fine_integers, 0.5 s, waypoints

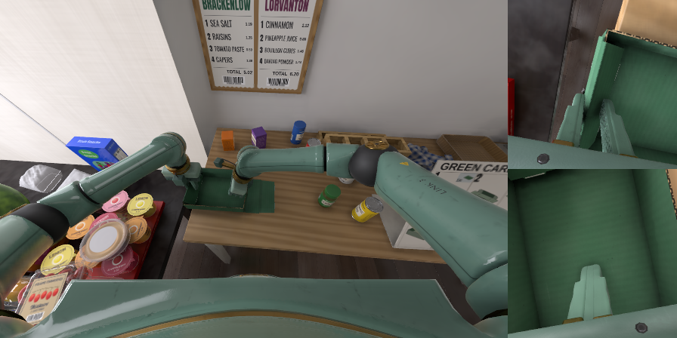R 430 85 16, 3 37 -93, 100 -6 1, 0. L 438 230 43, 1 0 -100, -6 -100 0, 19. Base. Head 0 54. Camera 121 0 590, 58 0 -81, 0 -100 0
43033,8456,1638,-20778,-19564,-4103,0,43810,22965,4276,-31393,921,-106,1944,0,0,0,-8,9478

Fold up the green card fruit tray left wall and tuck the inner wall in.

42975,8361,799,-20809,-19567,-3958,6,43733,22847,3576,-31430,906,28,1663,-17,2,-2,-7,9475
